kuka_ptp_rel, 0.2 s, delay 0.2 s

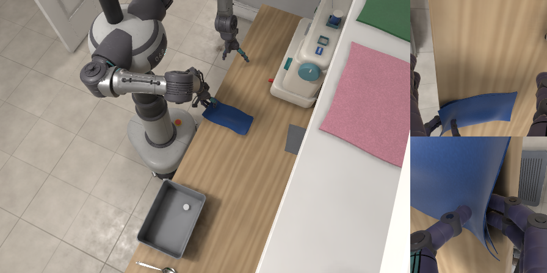R joints 98 -13 42 104 -128 -60 -43, 304 24 800, 53 0 -85, -85 0 -53, 10, tips 0 -11 95, 8 11 96, -8 10 97. L joints 141 23 8 128 74 20 92, 320 205 902, 31 0 -95, 95 0 31, 83, tips 0 50 96, 8 -50 97, -8 -49 97. Torso joints 321. Camera 505 -493 1845, -15 34 -93, 91 42 0

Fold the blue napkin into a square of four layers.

R: GRIP(0.0)
R: SET_thumb({thumb_x 0.0, thumb_y 3.0, thumb_z 1.0})
R: SET_index({index_x 0.0, index_y -2.0, index_z 0.1})
R: SET_middle({middle_x 0.0, middle_y -2.7, middle_z 0.1})
